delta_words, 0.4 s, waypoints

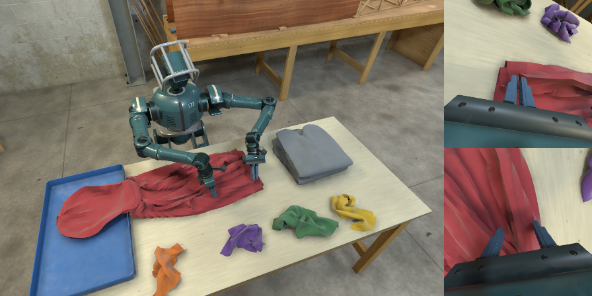R -45 1068 795, 21 98 -2, 30 -9 -95, 60. L 174 1095 895, 5 71 -70, -95 -18 -25, 7. Base. Camera 1938, 0 70 71, 100 0 0

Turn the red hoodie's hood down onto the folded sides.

R left 1 down 26 near 1 tipaway 0 L right 0 open 1 B500500500
